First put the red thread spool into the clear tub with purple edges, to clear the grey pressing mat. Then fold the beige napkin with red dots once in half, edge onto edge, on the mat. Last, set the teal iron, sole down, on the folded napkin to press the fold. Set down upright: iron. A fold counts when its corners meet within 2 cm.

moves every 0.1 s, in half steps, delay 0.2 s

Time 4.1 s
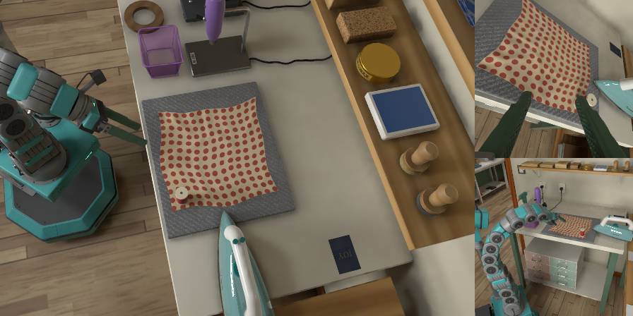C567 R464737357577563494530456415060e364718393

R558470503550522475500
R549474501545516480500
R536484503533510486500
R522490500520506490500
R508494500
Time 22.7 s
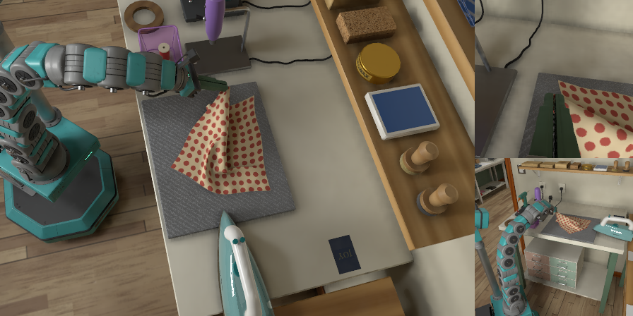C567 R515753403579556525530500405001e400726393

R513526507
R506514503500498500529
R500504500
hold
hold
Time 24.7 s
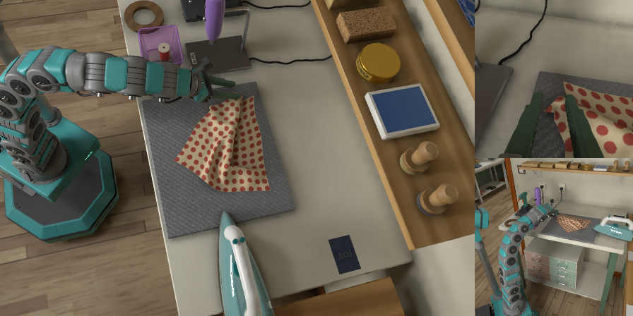C567 R521762406578556527532500405030e406729393

R471468470500506500510
R459466449502510498500
R446466431502516498500
R437472417500520498500
R434478410499522496500
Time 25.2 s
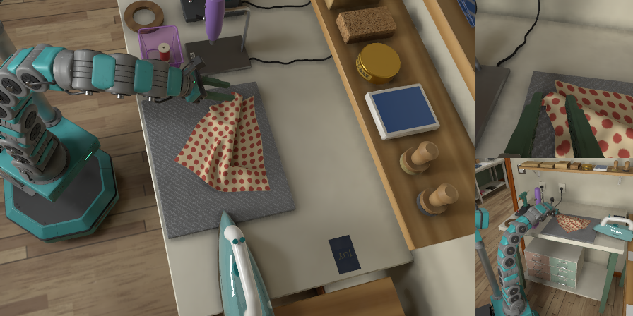C567 R516755399580555523528500404035e400726392

R431488405501522496500
R429496405500522498500
R431508403498524498500
R431516405498524498500
R435520416500520500500
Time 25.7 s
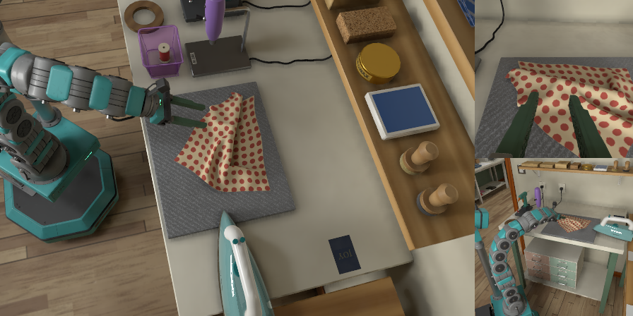C567 R498751375585552508509501400040e381724389

R447518429498518500500
R463512448498514500500
R476506467500508500500
R487504481500504502500
hold
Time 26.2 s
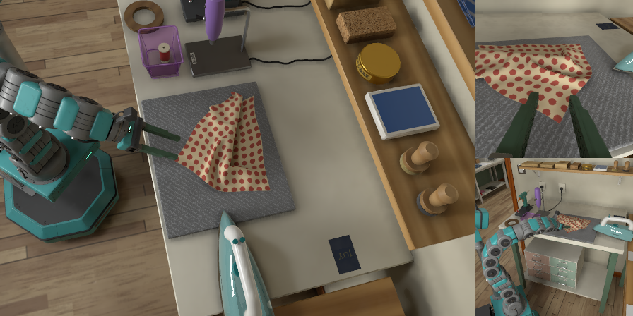C567 R483755355587549494492500400040e368725388

hold
hold
hold
hold
R500500498
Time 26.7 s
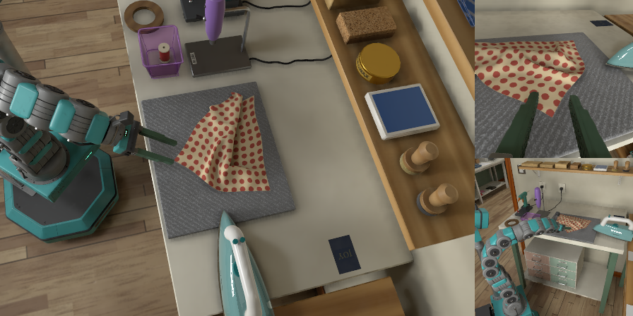C567 R481756353586550492491500400040e367725388

R500502498
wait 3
R502504498500500500482
R504508499
R508518500
R512524500
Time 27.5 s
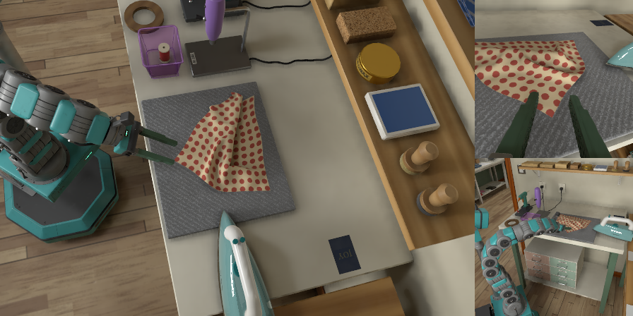C567 R482757353586550492491500400040e367725388

R514528501
R512528500
R506526501
R502520500
R500512498
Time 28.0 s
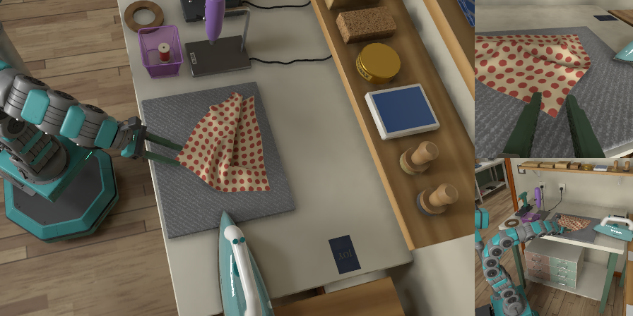C567 R485763354586550492491500400028e370727386

R500508498
hold
hold
R500506498502500502490
R500506498502500502490
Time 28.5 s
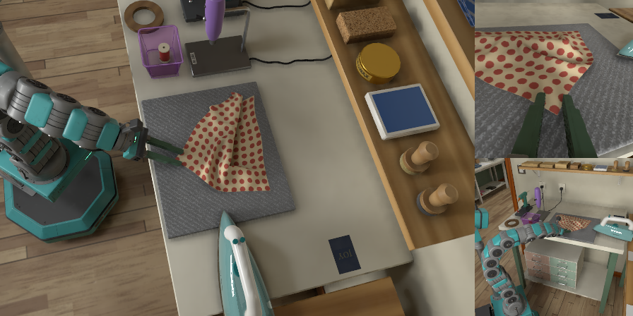C567 R485766354587549492491500400022e370728386

R500506498500500502490
hold
R500506498500500502490
R500506498502500502494
R500506498502500502494
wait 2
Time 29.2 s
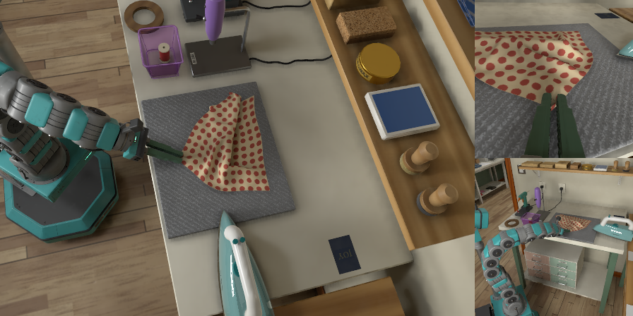C567 R486766354587549492491500400004e370727386

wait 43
R504496499
R512486500
R526470503
R540458506
R556456505500498502500
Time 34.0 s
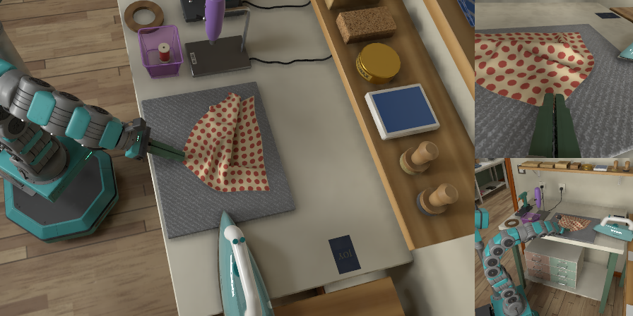C567 R488764354586551492491500400002e372727386

R571462501
R582474495502498500500
R587482490502498500500
R588494478500496500500
R585502472500496500500
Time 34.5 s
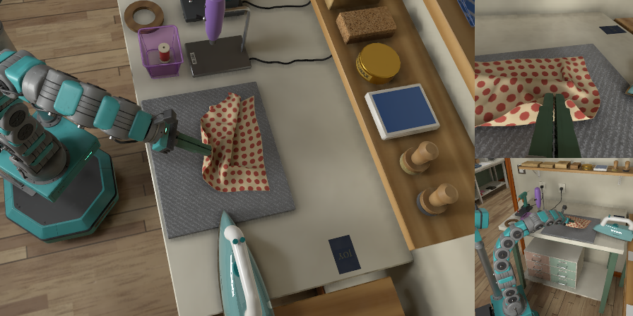C567 R506755355584553493491500400002e389726386

R576506464
R571510461500498498500
R559514458500498500500
R550518461500498500500
R539514467500498498500
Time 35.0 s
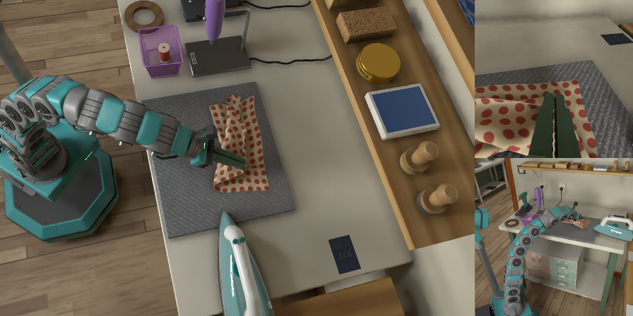C567 R528757346583556494493500400002e413731374

R530512473
R520508481
R511506486500498498528
hold
R498498498
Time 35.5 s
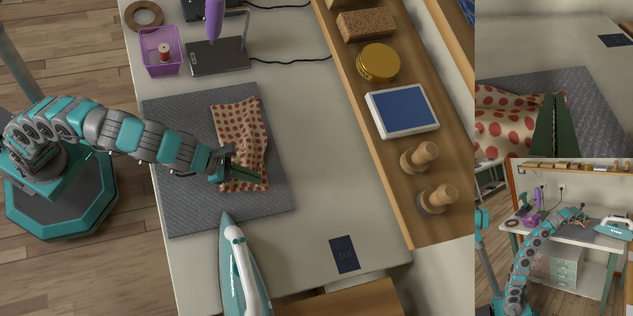C567 R537762339583556496495500400002e423737365

hold
hold
hold
hold
hold
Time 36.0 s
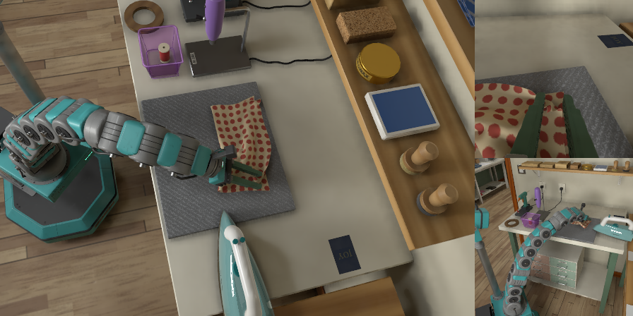C567 R537762339583556496495500400028e424737363

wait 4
R496496499
hold
hold
hold
R496490499
R494480501
R494470501
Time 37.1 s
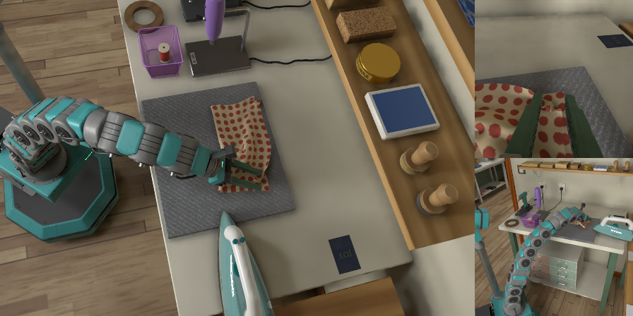C567 R537762339583556496495500400030e424737364

R492466500
R494470499500500500500
R494478497
R496490497
hold
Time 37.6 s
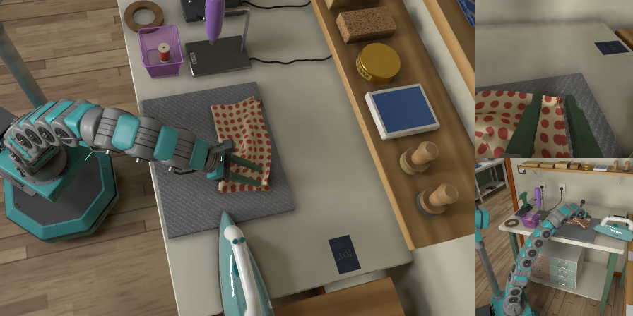C567 R536754339583556496495500400030e424736362

hold
R500502500500502500470
R504506501500502502500
R508512500501502506500
R511518498500502510500
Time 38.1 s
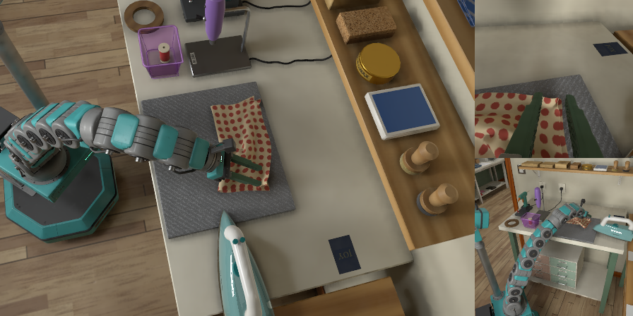C567 R536754339583556495494500400030e424737362

R513522496500502510500
R513522498502502509500
R514528492
R512526490502502502500
R508524489500502502500
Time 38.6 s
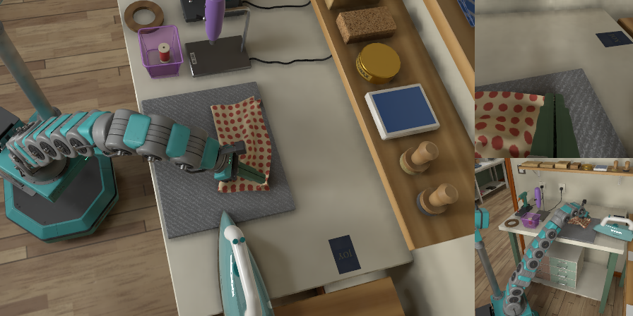C567 R539759338577563494492500400000e432742358

R506520489
R502514492
R501504496
R498500498
hold
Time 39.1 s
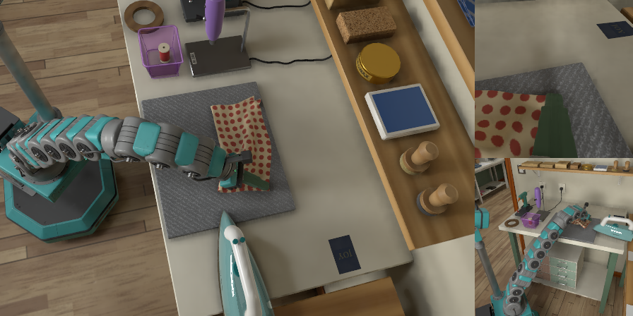C567 R542766336577564493491500400000e434744357

hold
hold
R496492499
R494482501500500498500
R489470514501498496500
R486460532499494496530
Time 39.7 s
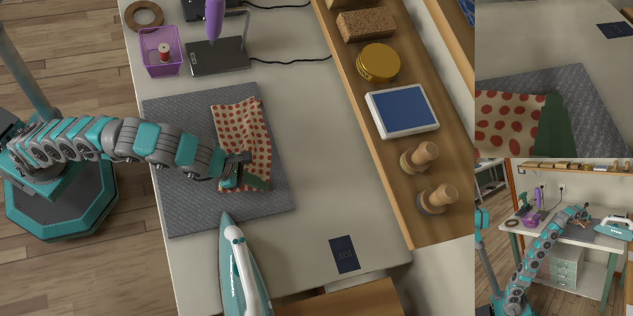C567 R542765336576564493491500400000e435744357

R484460560499490496500
R484464584501488496500
R484470603501484496500
R484478615500482498500
R481482621500482498500
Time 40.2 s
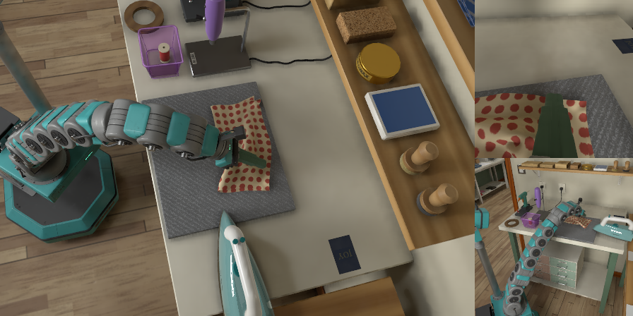C567 R539756351579561499499500400000e430739364

R481492621500480500500
R481498621500480498500
R479502620500482498500
R479508608500484500500
R482506592500484500500
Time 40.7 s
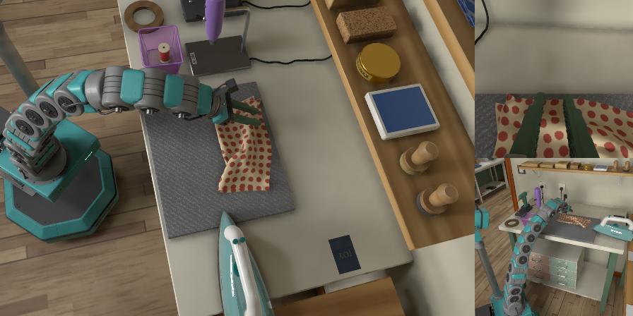C567 R535754384580559513517500401029e423733381

R488504565500488500500
R490502541500494500500
R494500519
hold
hold
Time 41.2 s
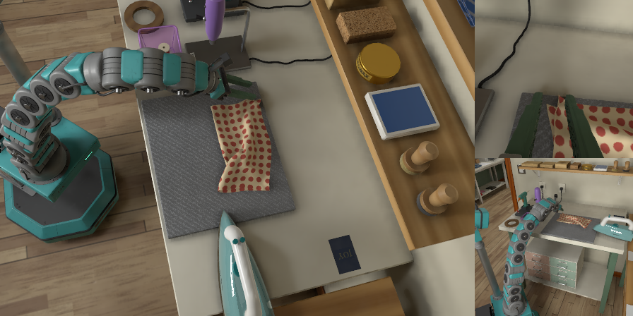C567 R532756403578559521527499404030e419732392

hold
R501498496500500500470
R505502493
R512506488501500504500
R517508485501500506500
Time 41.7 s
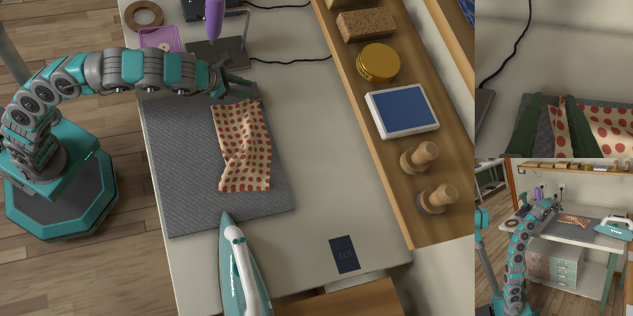C567 R532756403578559521527499404030e419732392

R519514483499500506500
R517516485499500504500
R515520495499500504500
R509524504
R504522511
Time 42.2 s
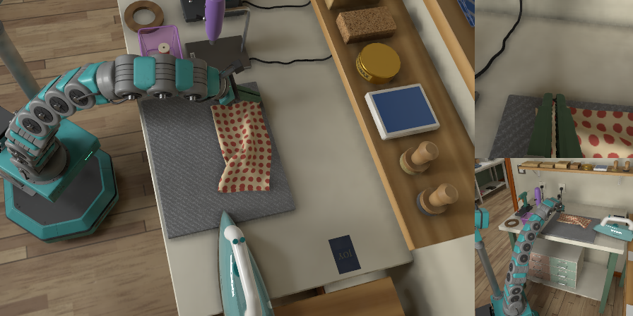C567 R538760399575563520526500403000e427736387

R500518512
R498512508
R497506506
hold
hold
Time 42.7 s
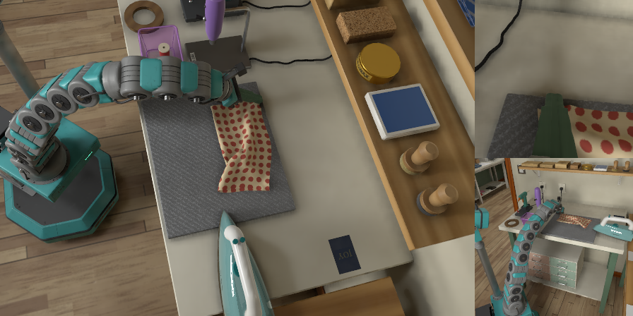C567 R539766402574564520526500403000e428737389

hold
R494490497
R491478496
R480462490
R465454479500502500500
R448462464500506500500
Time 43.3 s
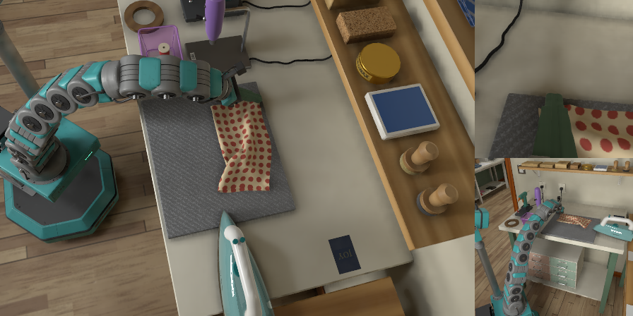C567 R538764402574564520526500403000e428737389

R433482455500508500500
R435506457500506500500
R448528465500506502500
R469536480
R485532491
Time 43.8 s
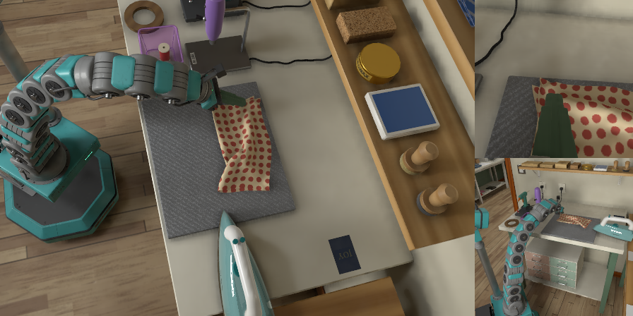C567 R525758393576563517522500402000e413730389

R494522497
R494512499
R494504499
R492500498
R488498498
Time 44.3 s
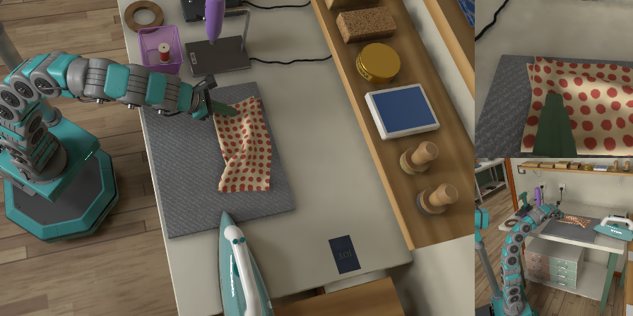C567 R521766390575564516520501402000e409730391

R484498497
R480498496
R478498496
R484498497
R490498498
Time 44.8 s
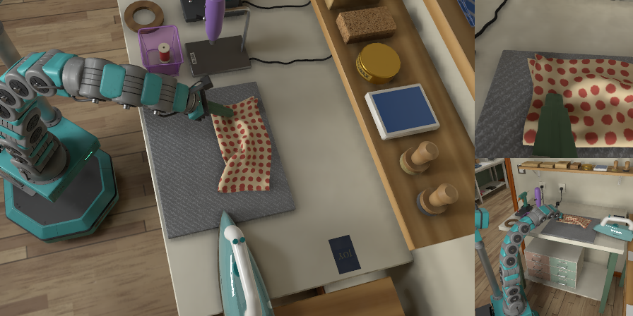C567 R518766389575564516520500402000e406729391

R494500499
hold
hold
hold
R496498499
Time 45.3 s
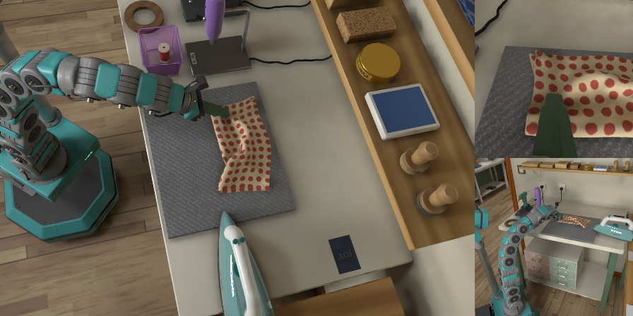C567 R516766389575564516520500402000e404728391

R494498501
R491498504
R491498506
R493498505
R493498503
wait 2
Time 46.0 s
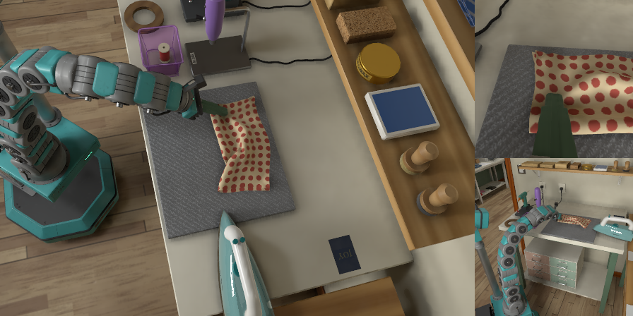C567 R514766390575564516520500402000e402728392

hold
R496490499
R494480497
R489468492498500498500
R485460481495498495540
R479454459490494490540
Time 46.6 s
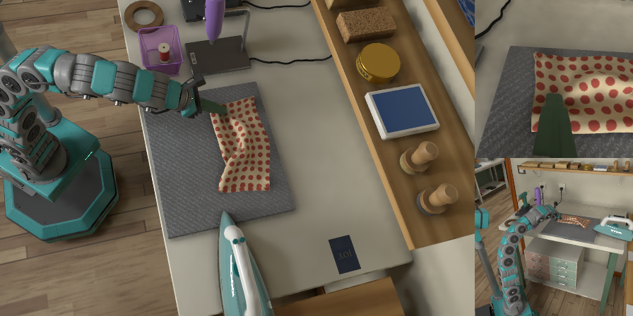C567 R514764390575564516520500402000e402728393

R476452436485490485540
R472456411476486479540
R469464394468484476538
R467468384464486475500
R468468382460488474500
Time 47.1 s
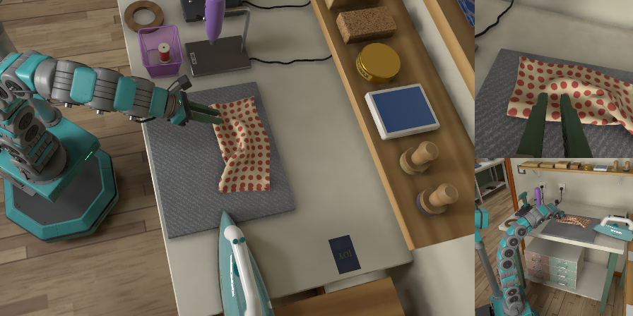C567 R509753377581557514526485405021e394725384

R468468382458488474500
R468468380458490476500
R472472381458494476500
R480474382456496475500
R489480386454496477500
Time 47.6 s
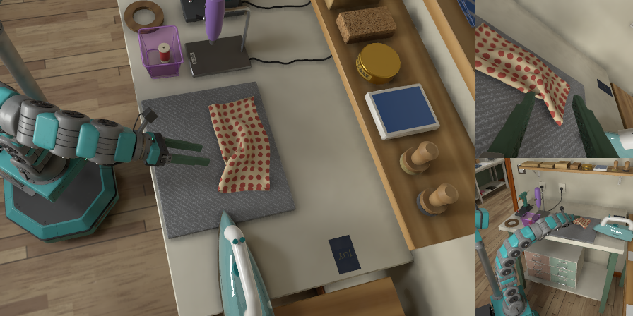C567 R500744345591540507530446421050e380726364

R501486388453498479500
R515490393453502479500
R522492394453502479500
R524492395451504478500
R524494395451506480500
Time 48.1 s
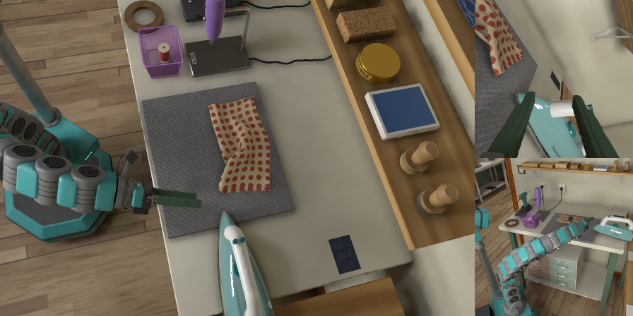C567 R498740315598522498518414452050e376735343

R520494408456508483500
R517494420462508485500
R513496443472508488500
R509498465483506493500
R505498487491504496500
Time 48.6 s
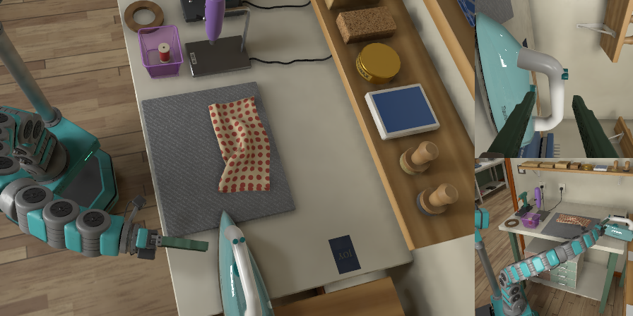C567 R504738289599504490503400491050e384749328

hold
hold
hold
R504498499
R515498499
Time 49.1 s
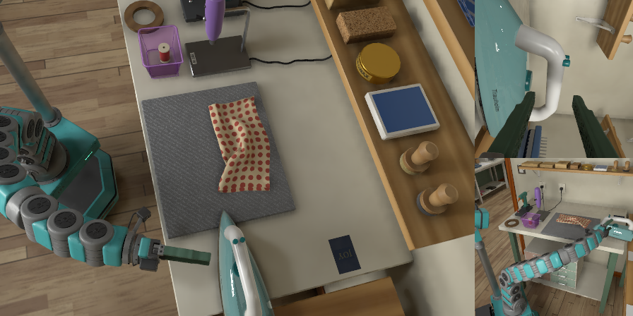C567 R505738284599500487500400500050e386752326

R529498497
R540496493
R552496496
R560496495500502500500
R562498494
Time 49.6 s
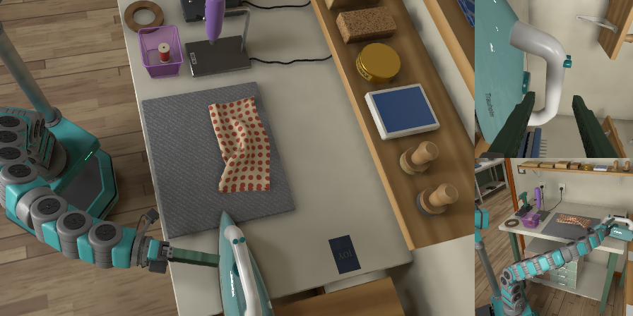C567 R511738283599500487500400500050e394753327

R558496493
R550494493
R541496498
R527496497
R516500499
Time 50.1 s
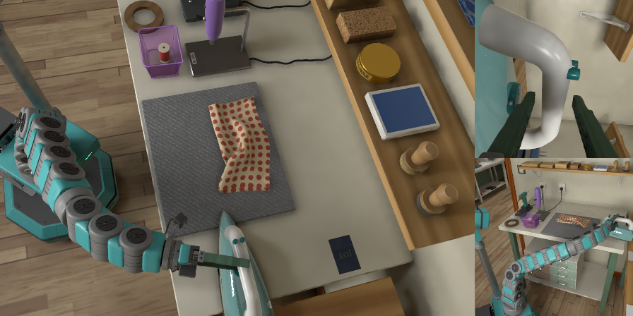C567 R527738281599501487501400500050e417758331

R504496499
hold
hold
R498498500500500500460
R498498500500500500460
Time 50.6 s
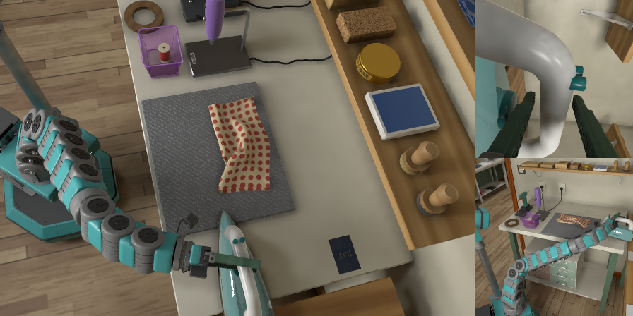C567 R532738280599500486500400500050e424761332

R498498500500500500460
hold
R498498502500500500460
R498498502500500500465
hold
